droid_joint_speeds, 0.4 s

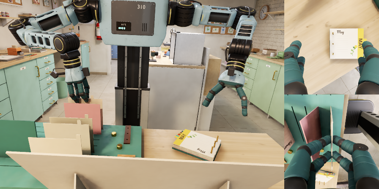R joints 37 63 -59 128 -111 82 58, 340 -185 157, -4 17 -98, -100 0 4, 0, tips 19 -5 130, 19 6 130, -19 6 131, -19 -5 130. L joints 67 92 -91 119 -99 44 -95, 426 347 180, 36 -23 -91, -54 -84 0, 112, tips 18 66 131, 19 -66 131, -19 -66 131, -19 66 131. Torso joints 834. Base. Camera 1062 39 441, -94 2 -33, 0 100 4

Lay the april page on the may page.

[0.30, 0.04, 0.27, 0.18, 0.45, 0.37, 0.13, 1.00, 0.000, 0.000, 0.000, 0.000, 0.000, 0.000, 0.000, 0.000, 0.000, 0.000, 0.000, 0.000, 0.00, 0.00, 0.00, 0.00, 0.00, 0.00, 0.00, 0.00, 0.000, 0.000, 0.000, 0.000, 0.000, 0.000, 0.000, 0.000, 0.000, 0.000, 0.000, 0.000, 0.000, 0.000, 0.000, 0.000]
